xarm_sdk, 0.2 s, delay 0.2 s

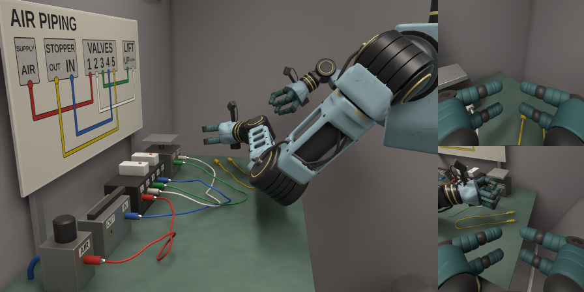R 570 -191 172, 49 66 -57, 80 -60 0, 22, tips 19 -19 109, 19 19 109, -19 19 109, -19 -19 109. L 663 1 114, 96 -20 -19, -21 -98 0, 22, tips 19 19 109, 19 -19 109, -19 -20 109, -19 19 109. Base. Camera -128 888 380, 63 -73 -25, -76 -65 0
right.set_servo_cartesian([570.1, -191.5, 172.4, 179.8, -55.2, 53.6])
right.set_gripper_position(167)
right.move_thumb(18.6, -19.0, 108.9)
right.move_index(18.6, 19.2, 109.3)
right.move_middle(-18.6, 19.5, 108.6)
right.move_ring(-18.6, -18.6, 109.0)
left.set_servo_cartesian([663.2, 1.3, 114.5, -179.2, -78.9, -12.8])
left.set_gripper_position(168)
left.move_thumb(18.6, 19.3, 109.2)
left.move_index(18.6, -18.9, 109.3)
left.move_middle(-18.6, -19.7, 108.7)
left.move_ring(-18.6, 19.2, 109.0)
base.move(0.0, 0.0, 0.0)

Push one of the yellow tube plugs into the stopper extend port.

right.set_servo_cartesian([570.3, -191.2, 172.4, 179.7, -55.2, 53.7])
right.set_gripper_position(165)
right.move_thumb(18.6, -19.1, 109.0)
right.move_index(18.6, 19.2, 109.2)
right.move_middle(-18.6, 19.5, 108.5)
right.move_ring(-18.6, -19.2, 109.1)
left.set_servo_cartesian([661.5, -46.8, 94.5, -178.3, -77.1, -28.9])
left.move_thumb(18.6, 19.4, 109.3)
left.move_index(18.6, -18.9, 109.5)
left.move_middle(-18.6, -19.6, 108.7)
left.move_ring(-18.6, 19.4, 109.1)
